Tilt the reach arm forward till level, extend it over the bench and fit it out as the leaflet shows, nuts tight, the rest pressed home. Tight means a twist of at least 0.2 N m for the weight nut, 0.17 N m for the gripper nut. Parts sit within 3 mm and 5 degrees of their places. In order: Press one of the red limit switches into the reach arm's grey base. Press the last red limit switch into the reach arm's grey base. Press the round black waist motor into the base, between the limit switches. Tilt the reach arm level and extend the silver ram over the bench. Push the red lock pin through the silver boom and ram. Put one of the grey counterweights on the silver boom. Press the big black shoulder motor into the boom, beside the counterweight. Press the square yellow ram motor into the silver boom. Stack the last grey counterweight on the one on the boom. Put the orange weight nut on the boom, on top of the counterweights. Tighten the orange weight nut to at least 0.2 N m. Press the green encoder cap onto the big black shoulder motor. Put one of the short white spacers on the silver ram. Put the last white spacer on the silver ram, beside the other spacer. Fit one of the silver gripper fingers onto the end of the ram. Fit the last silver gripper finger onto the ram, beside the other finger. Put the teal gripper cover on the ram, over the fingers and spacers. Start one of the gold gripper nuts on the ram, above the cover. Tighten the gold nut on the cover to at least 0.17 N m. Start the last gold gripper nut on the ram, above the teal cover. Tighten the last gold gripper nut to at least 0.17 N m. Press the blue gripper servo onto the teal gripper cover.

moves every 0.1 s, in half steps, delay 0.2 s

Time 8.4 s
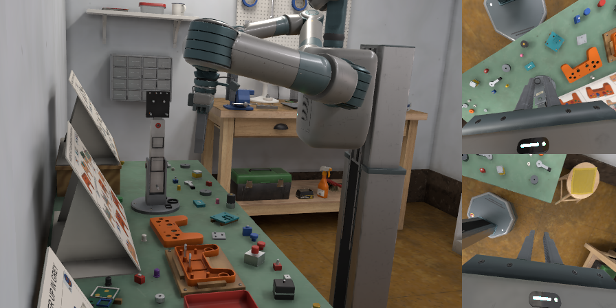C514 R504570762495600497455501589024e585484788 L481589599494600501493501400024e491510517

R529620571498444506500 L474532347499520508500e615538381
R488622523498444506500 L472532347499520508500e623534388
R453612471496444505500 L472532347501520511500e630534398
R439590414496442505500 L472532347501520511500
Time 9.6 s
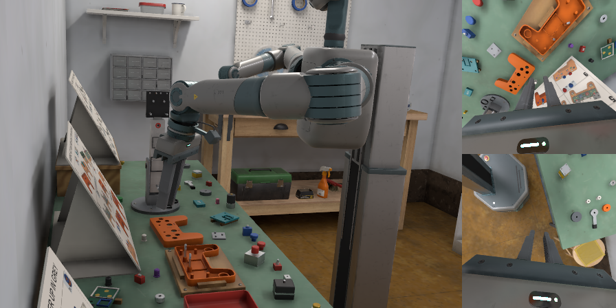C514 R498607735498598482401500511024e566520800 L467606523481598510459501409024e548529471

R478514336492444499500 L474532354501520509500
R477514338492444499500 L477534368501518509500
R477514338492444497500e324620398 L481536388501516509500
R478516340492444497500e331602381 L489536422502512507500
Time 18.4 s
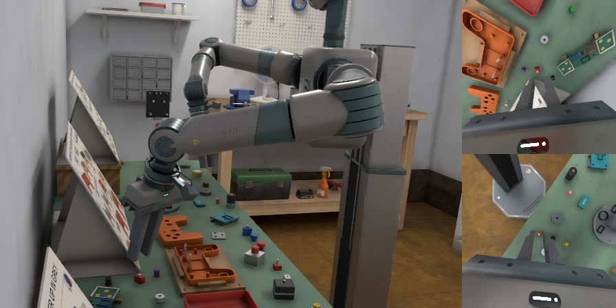C514 R486617662521596479428500431024e483519754 L459619485476595517443500418024e558533468

hold
hold
hold
hold
R501514503
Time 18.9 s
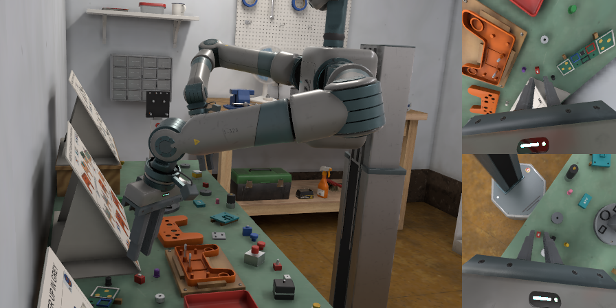C514 R486619662520596479428500431024e483520754 L459619485476595517443500418024e559533468

R499532502e491516489
R499550502
R499558502
R501554503
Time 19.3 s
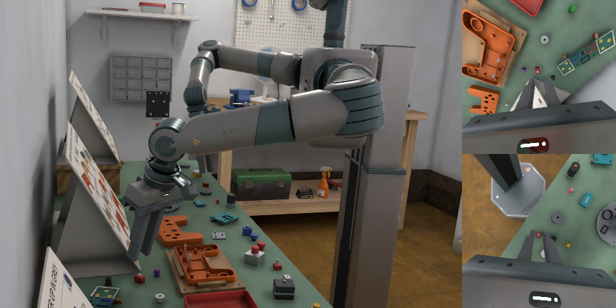C514 R486622662520596479428500431024e482522754 L459619485476595517443500418024e559533468

R502540501
R501524503
hold
hold
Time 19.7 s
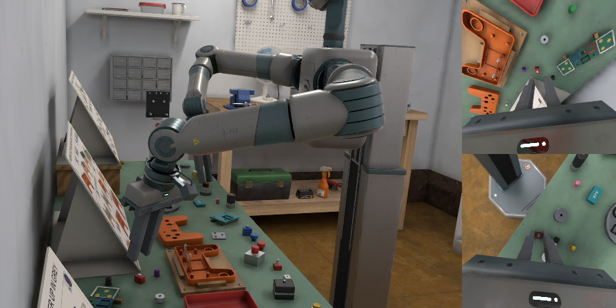C514 R486630662520596479428500431024e481527752 L459619485476595517443500418024e559533468

hold
hold
R504498501500500500476
hold
hold
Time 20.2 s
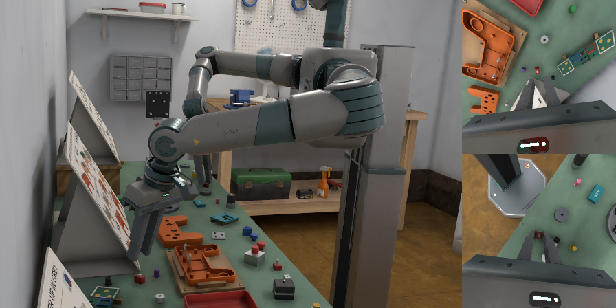C514 R485631662520596479428500431024e481528752 L459619485476595517443500418024e559533468

hold
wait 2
R500472500500504500500
R496442494500508500500
R482412477500514500500e500446494
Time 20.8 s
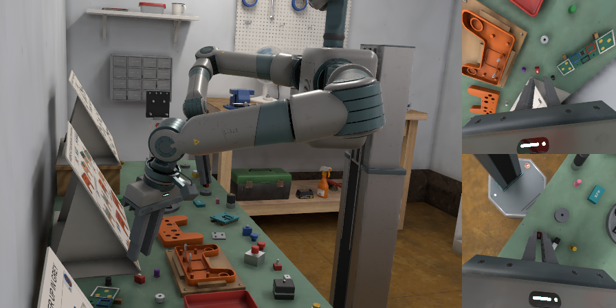C514 R486631662520596479428500431012e481528752 L459619485476595517443500418024e559533468

R468402457500520500500e491438476
R449418428500524500500e473448449
R431444405500526500500e459466423
R421472391500528500500e450486405
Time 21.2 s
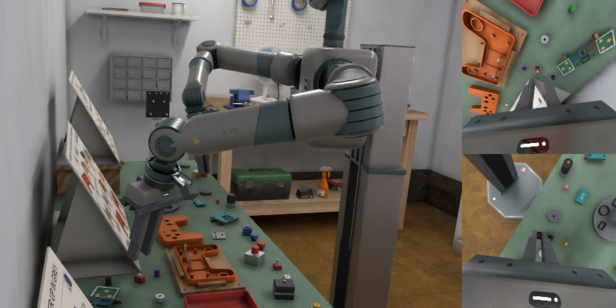C514 R483619659518596477423500436012e481520751 L459619485476595517443500418024e559533468

R415488384498528499500e449498394
R415498382497530501500
R417504385497528501500
R428520395499526502500
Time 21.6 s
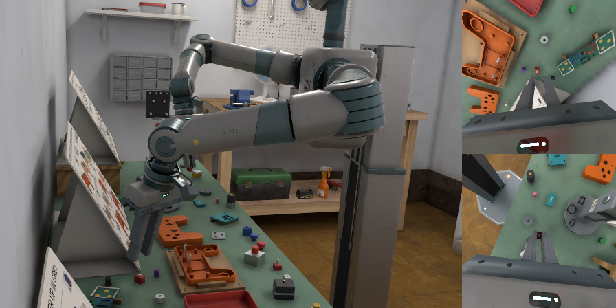C514 R471613642516596475414501449012e473516736 L459619485476595517443500418024e558533468

R441536408499524502500
R460550431499522502500e478530423
R478556454499518504500e486532449
R489550475e491528465
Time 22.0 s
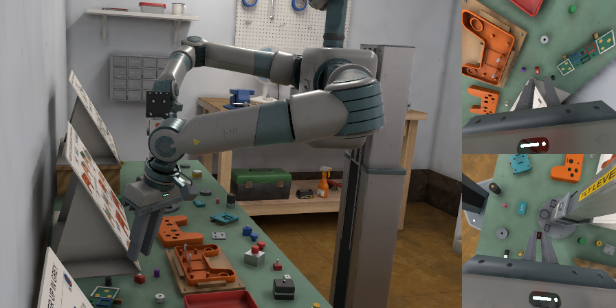C514 R458615623512596473407501463012e467520719 L459619485476595517443500418024e559533468

R500538487
R502522494
R503510499
hold
